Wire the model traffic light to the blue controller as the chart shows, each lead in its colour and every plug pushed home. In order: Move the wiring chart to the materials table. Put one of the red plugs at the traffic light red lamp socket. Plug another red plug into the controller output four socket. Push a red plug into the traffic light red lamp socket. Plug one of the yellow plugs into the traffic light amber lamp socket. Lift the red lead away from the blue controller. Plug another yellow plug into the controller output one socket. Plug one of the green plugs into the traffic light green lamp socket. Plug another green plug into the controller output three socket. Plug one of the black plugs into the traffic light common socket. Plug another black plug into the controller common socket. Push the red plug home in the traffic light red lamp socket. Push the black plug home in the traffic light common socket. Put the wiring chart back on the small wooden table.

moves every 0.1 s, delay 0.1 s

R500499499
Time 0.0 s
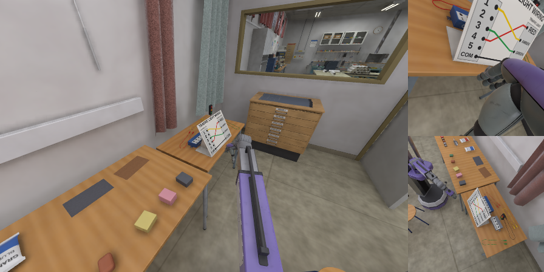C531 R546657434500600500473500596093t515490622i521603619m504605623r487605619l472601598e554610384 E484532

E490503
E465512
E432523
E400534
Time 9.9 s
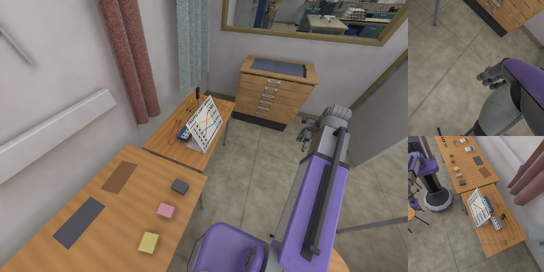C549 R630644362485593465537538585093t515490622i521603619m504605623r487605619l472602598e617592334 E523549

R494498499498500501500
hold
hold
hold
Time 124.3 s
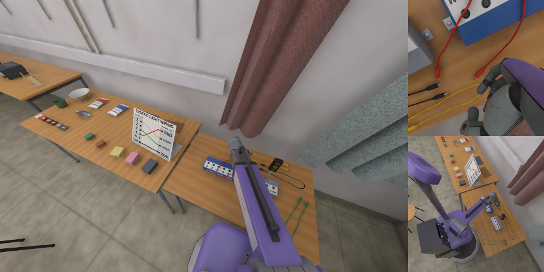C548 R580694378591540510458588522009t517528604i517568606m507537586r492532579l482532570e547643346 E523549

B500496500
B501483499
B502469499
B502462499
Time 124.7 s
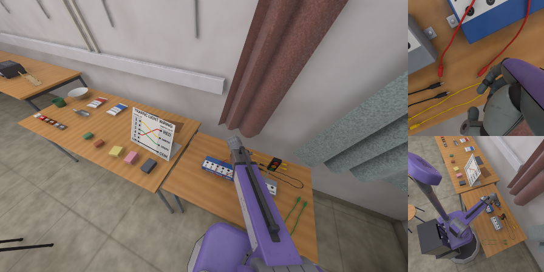C548 R583694377591540510459588522009t517528604i517568606m507537586r492532579l482532570e549642345 E523549

B502465499
B501477499
hold
R498500500
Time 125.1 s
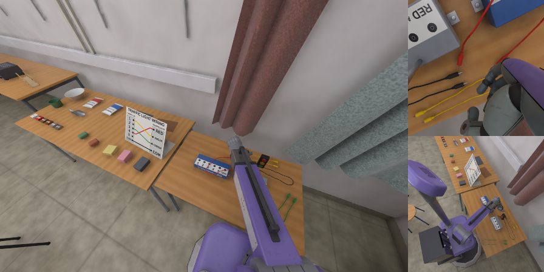C548 R574699379591541510458588522009t517528604i517568606m507537586r492532579l482532570e540648347 E523549

hold
hold
hold
R498500501498497501500
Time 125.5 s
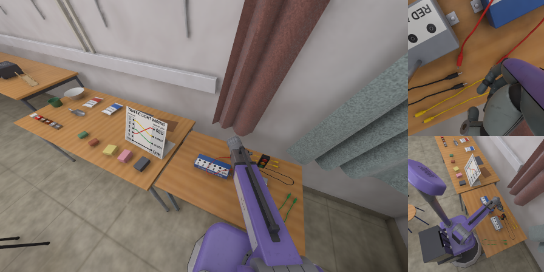C549 R573697379591540510458588522009t517528604i517568606m507537586r492532579l482532570e540646346 E523549

R493502502496493501500
R489504505494488501500
R486505506492485502500
R485506507491484502500
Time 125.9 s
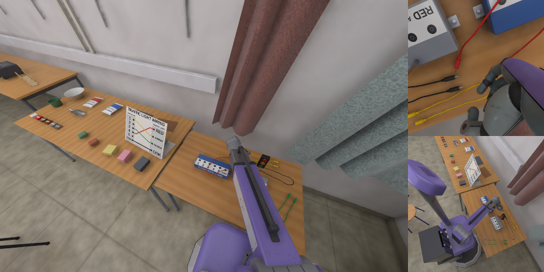C549 R570699381589542518456589512009t517528604i517568606m507537586r492532579l482532570e539646347 E523549

R485506508490483502500
R486506508490483501500
R487506508490483501500
R488506509490484501500
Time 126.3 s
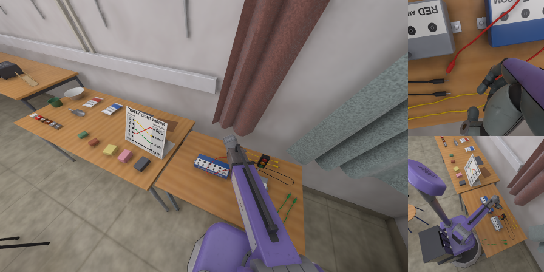C549 R563701384583547531454588490009t517528604i517568606m507537586r492532579l482532570e536647350 E523549

R490507510490484501500
R492507510490484500500
R494507510490483500500
R496506510490484500500
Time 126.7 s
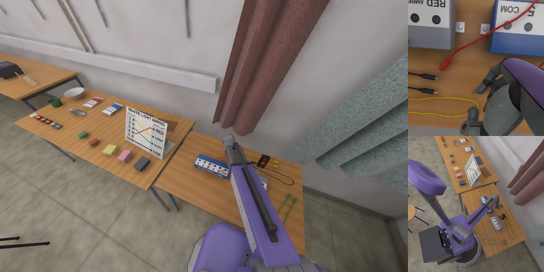C549 R559705389574552542458585468009t517528604i517568606m507537586r492532579l482532570e534649355 E523549

R498507509489485499500
R499508507488486499500
R499508506486486499500
R500508504486487499500
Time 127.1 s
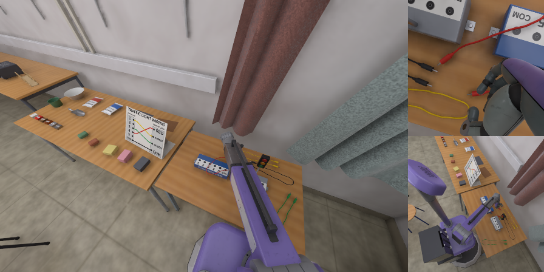C549 R558708393566559548468579448009t517528604i517568606m507537586r492532579l482532570e534651361 E523549

R500509503485487499500
R500510502485488500500
R500510502484489500500
R500510502484490501500
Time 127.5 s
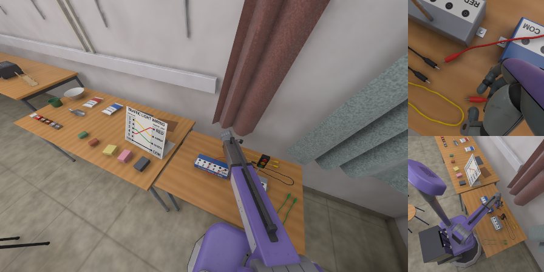C549 R557712394558568546479566428009t517528604i517568606m507537586r492532579l482532570e533654368 E523549

R500511502483490501500
R500511503483491501500
R500512504483491502500
R501513504483492502500
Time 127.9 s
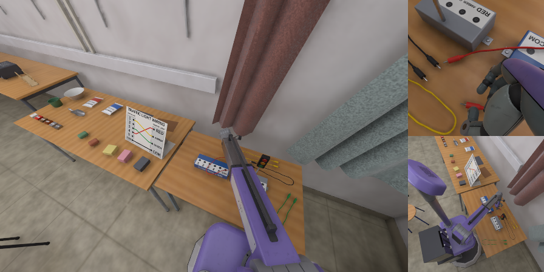C549 R557717395552577536489548413009t517528604i517568606m507537586r492532579l482532570e533659376 E523549

R502514503483493503500
R502515502482494503500
R503516501482494503500
R503516502481495503500
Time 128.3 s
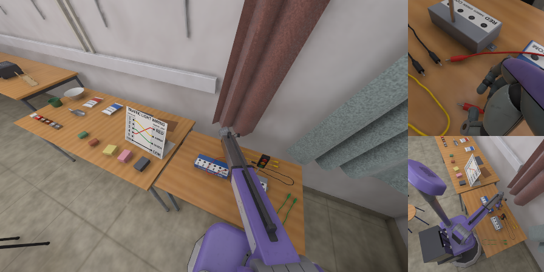C549 R557723396546586522496526404009t517528604i517568606m507537586r492532579l482532570e534666387 E523549

R503516502482497503500
R502513502485498503500
R502510501489499502500
R502504500494499501500
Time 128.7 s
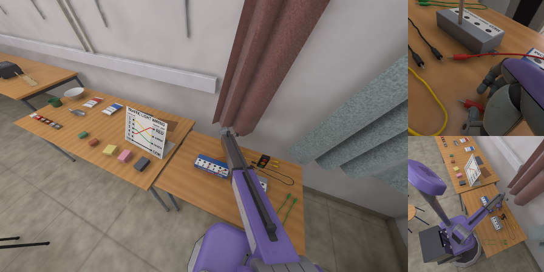C549 R558730396541591504500504400009t517528604i517568606m507537586r492532579l482532570e535675397 E523549

hold
R500499499
R500499499500500500500
hold
R500500499
R499502499500499501500
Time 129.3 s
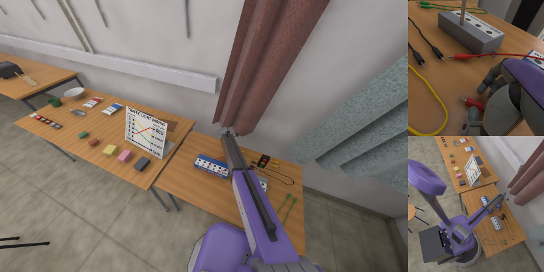C549 R558730396541591500501500400009t517528604i517568606m507537586r492532579l482532570e535678399 E523549

R498503499
R499504499
R500503499
R501503499
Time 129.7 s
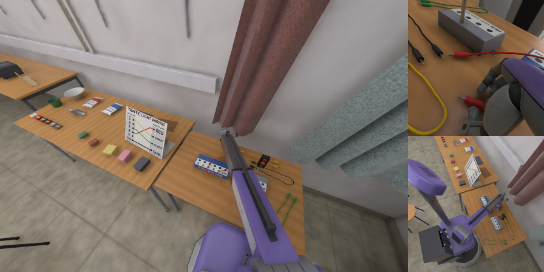C549 R557732396540592501502500400009t517528604i517568606m507537586r492532579l482532570e535679399 E523549

hold
R500501499
hold
R500500499
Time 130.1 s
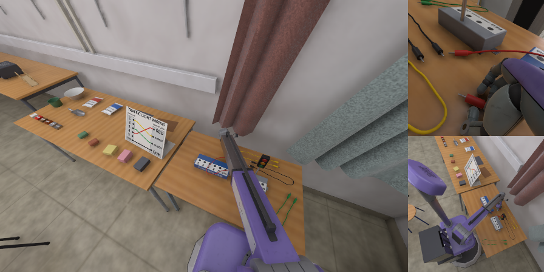C549 R557733396540591501502500400009t517528604i518567605m507537586r492532579l482532570e535680399 E523549

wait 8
Rt500503500i500496500
Rt500505500i500495499
Ri501495499
Ri501495499
Rt500502500i501495499
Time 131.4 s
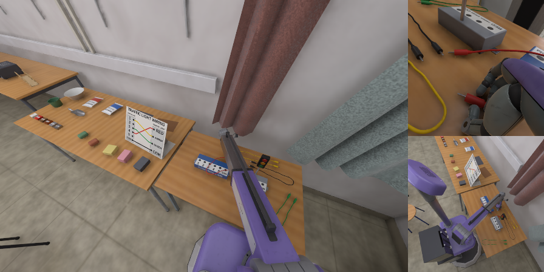C549 R557733396540592501502500400003t517532604i518563605m507537586r492532579l482532570e535680399 E523549

hold
Rt500502500i500496499
Ri499500500
R501500499t500502499i500497499m500499499r500499498l500500499
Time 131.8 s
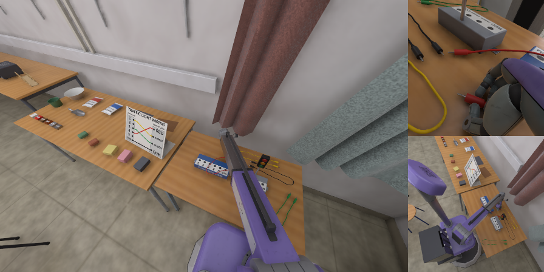C549 R557733396540592501502500400000t517533604i519559604m507537586r492532579l482532570e535680399 E523549

Rt501503498i501497498m500498496r500499496l501499496
Rt501503498i501495498
R500500499m500498496r500499496l501499496
Rt500503499m500498496r500499496l501499496
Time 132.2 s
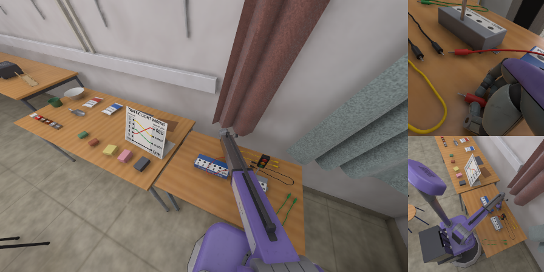C549 R557733396540592501502500400000t518535604i519558604m507535583r492531576l482532567e535680399 E523549

Rm500498496r500499496
Ri501495497m500499496r500499496l501500496
Rm500499496r500499496
Rm500499496r500499496l501500497
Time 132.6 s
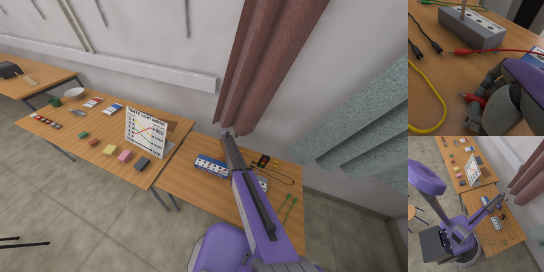C549 R557733396540592501502500400000t518536604i519558604m507533579r492530572l483531563e535680400 E523549

Rt500503498m500499496r500499496
hold
hold
R501497499m500501498r500500497
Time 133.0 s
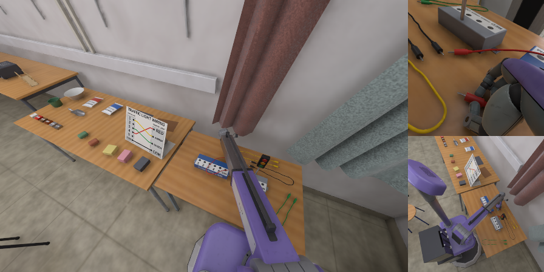C549 R557733396540592501502500400000t518536604i519558604m507532574r492528568l484531559e535680400 E523549

R501495499
R500492499
R500488499
R500482499
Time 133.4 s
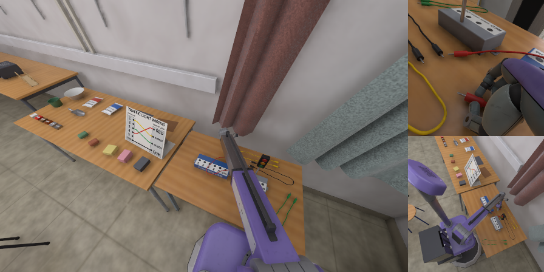C549 R557732396540592501502500400000t518536604i519558604m507533572r492528567l483531559e535679399 E523549

R500477498501500499500
R498473496508500498500
R495473493515501497500
R492476492519501496500
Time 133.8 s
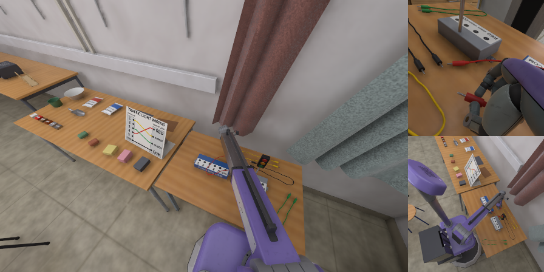C549 R556723395542591506502506400000t518536604i519558604m507533572r492528567l483531559e534671397 E523549

R490481493520502496500
R489486493520503496500
R488488493520504497500
R488489491520505498500
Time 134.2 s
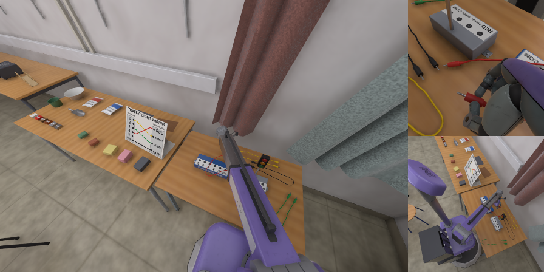C549 R553716394547584528500532405000t518536604i519558604m507533572r492528567l483531559e530661384 E523549

R488490490520506498500
R488491489520507498500
R488491490520507499500
R489491490519508499500
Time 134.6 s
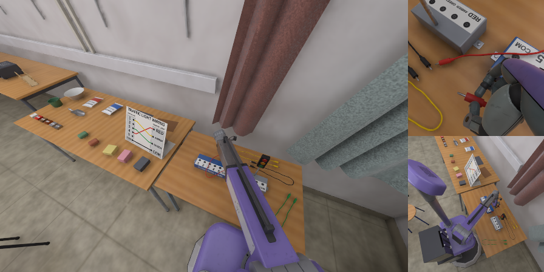C549 R548713391553572544493556417000t518536604i519558604m507533572r492528567l483531559e525656371 E523549

R489491491519509500500
R488491492518509500500
R488491492518510501500
R488491492517511502500
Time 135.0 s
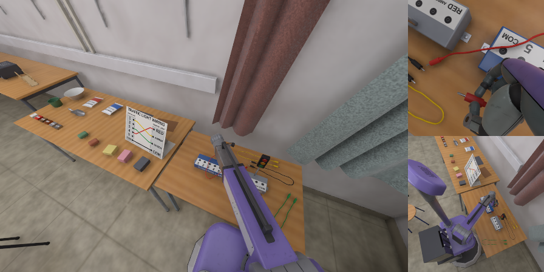C549 R544709389559560554485574435000t518536604i519558604m507533572r492528567l483531559e521653359 E523549

R488491492517512502500
R488492493516513502500
R487493494515513501500
R488494494515514502500
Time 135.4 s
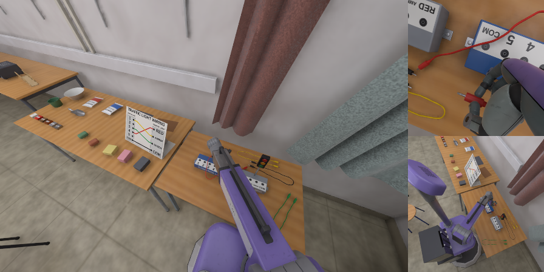C549 R539705386567549556474586456000t518536604i519558604m507533572r492528567l483531559e517651350 E523549

R488495493514514501500
R489496492515515502500
R489497492515514502500
R489497493515514502500
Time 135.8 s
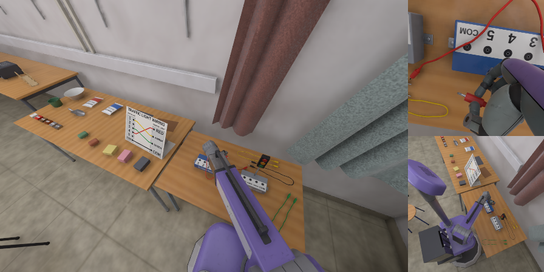C549 R535704383577540550466592480000t518536604i519558604m507533572r492528567l483531559e512651345 E523549

R489498493515514501500
R489499493515514502500
R490499492515513502500
R491499493515513503500
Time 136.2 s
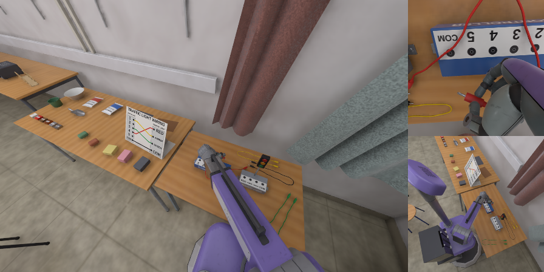C549 R531703381585532542462592505000t518536604i519558604m507533572r492528567l483531559e506653339 E523549

R491500493516513503500
R491500494516513503500
R491501494516512503500
R491501495516512504500
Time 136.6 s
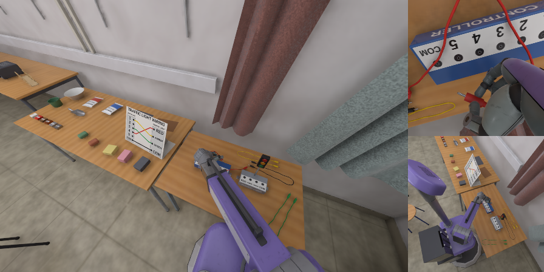C549 R527703378590527533462587531000t518536604i519558604m507533572r492528567l483531559e502655335 E523549

R492501495516512505500
R493501496517512505500
R493502496517512505500
R494503496516511505500
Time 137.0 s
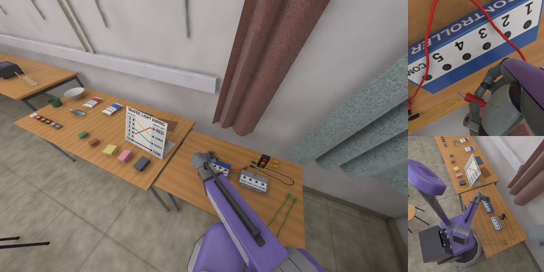C549 R524704376593527524464575555000t518536604i519558604m507533572r492528567l483531559e498658331 E523549

R495503496516511505500
R496502496517510505500
R496503497517510506500
R496503497517510506500
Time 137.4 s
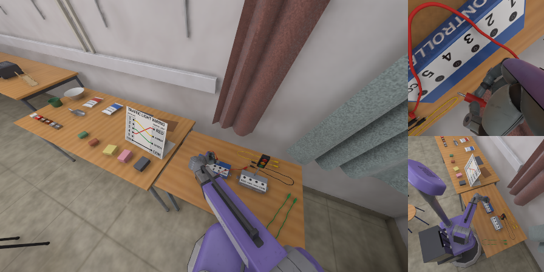C549 R522705375594529516469558575000t518536604i519558604m507533572r492528567l483531559e495661328 E523549

R497504497518510506500
R497503497518509505500
R498504497518508505500
R498504497518508506500
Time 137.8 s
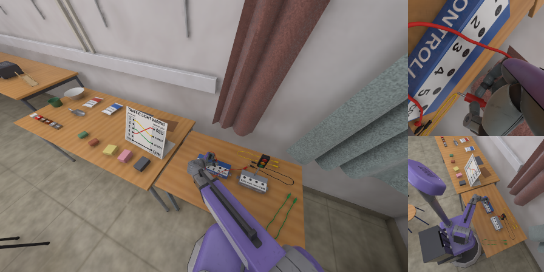C549 R520707374594533511476537590000t518536604i519558604m507533572r492528567l483531559e493666325 E523549

R499504497518508506500
R499503498518507506500
R499503499518506506500
R500502499516505505500
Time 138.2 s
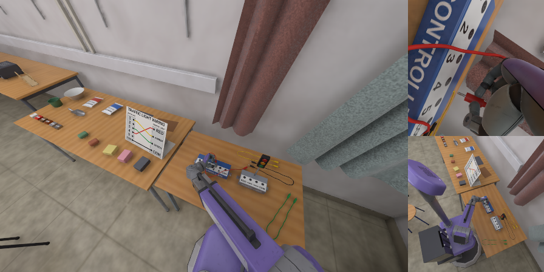C549 R519708373592538511484512598000t518536604i519558604m507533572r492528567l483531559e491671322 E523549

R500502499512504503500
hold
hold
hold
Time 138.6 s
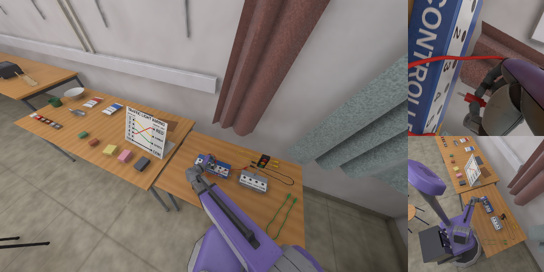C549 R519709373591540512488498599000t518536604i519558604m507533572r492528567l483531559e490674321 E523549

R501499499500500500500
hold
R501500499501500499500
R500502500501500498500
R499504500501500497500
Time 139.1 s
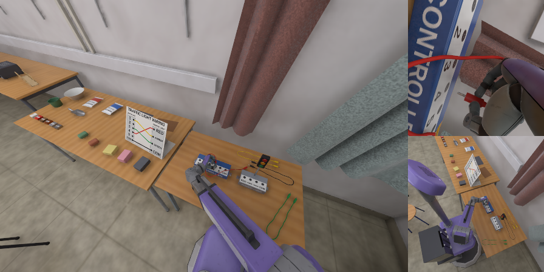C549 R519709373591539512488497599000t518536604i519558604m507533572r492528567l483531559e490675321 E523549

R499505500501500497500
R500505499501500497500
R501505499501500498500
R501504499
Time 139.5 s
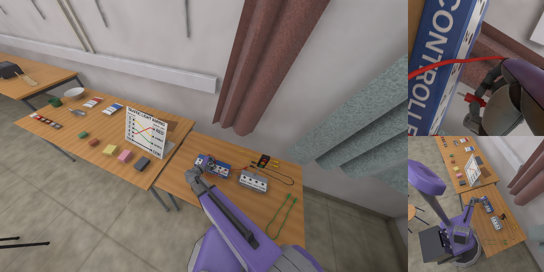C549 R519711373593535513488497599000t518536604i519558604m507533572r492528567l483531559e489678321 E523549

hold
R500500500
hold
hold
